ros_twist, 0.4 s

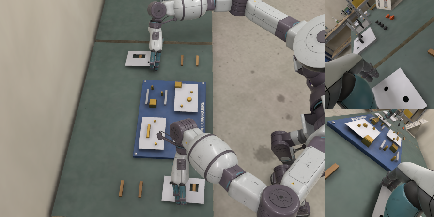R 842 -332 869, 10 1 -99, 3 100 1, 104, tips 21 -4 153, 30 122 155, 6 121 154. L 677 395 895, -11 1 -99, -4 -100 -1, 119, tips 22 14 152, 30 -130 153, 6 -130 155. Base. Camera 652 1089 2342, 7 -60 -80, -100 -7 -4

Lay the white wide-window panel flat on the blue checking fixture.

right_twist: {linear: {x: -0.033, y: 0.018, z: 0.001}, angular: {x: 0.01, y: 0.01, z: -0.25}}
right_gripper: {position: 0.091}
right_thumb: {thumb_x: -0.002, thumb_y: -0.011, thumb_z: -0.001}
right_index: {index_x: 0.000, index_y: 0.007, index_z: 0.000}
right_middle: {middle_x: 0.000, middle_y: 0.005, middle_z: 0.000}
left_twist: {linear: {x: 0.000, y: 0.000, z: 0.000}, angular: {x: 0.00, y: 0.00, z: 0.00}}
left_gripper: {position: 0.119}
left_thumb: {thumb_x: 0.000, thumb_y: 0.000, thumb_z: 0.000}
left_index: {index_x: 0.000, index_y: 0.000, index_z: 0.000}
left_middle: {middle_x: 0.000, middle_y: 0.000, middle_z: 0.000}
cmd_vel: {linear: {x: 0.000, y: 0.000}, angular: {z: 0.000}}
